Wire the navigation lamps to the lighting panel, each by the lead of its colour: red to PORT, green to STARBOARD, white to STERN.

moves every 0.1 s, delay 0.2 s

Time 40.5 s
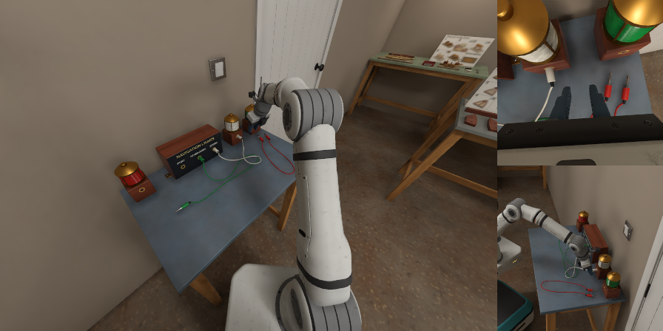C545 R514622440477590537585499553029e534544331

R535514516502510500500
R527514512502507500500
R518512508501504500500
R511508504500502500500
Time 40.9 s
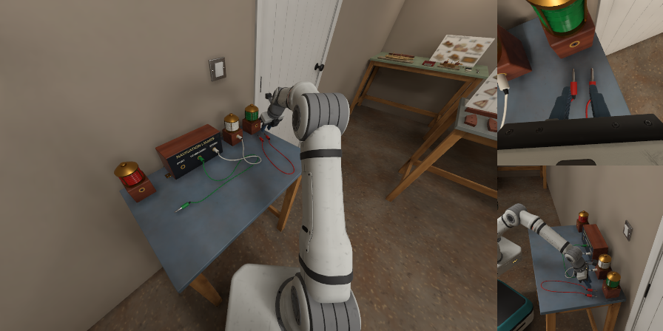C545 R528628446482589542591499541029e539548335

R505504502
hold
hold
hold
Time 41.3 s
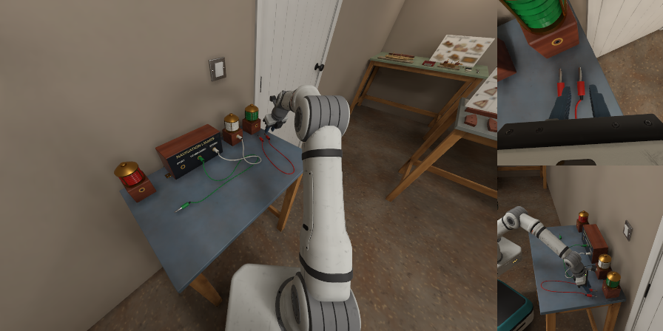C545 R530630447482589542591499541029e540549336

hold
R499504500500501500500
R499510501500502500500
R499517501500502500500
R500520500
R500519500500501500500
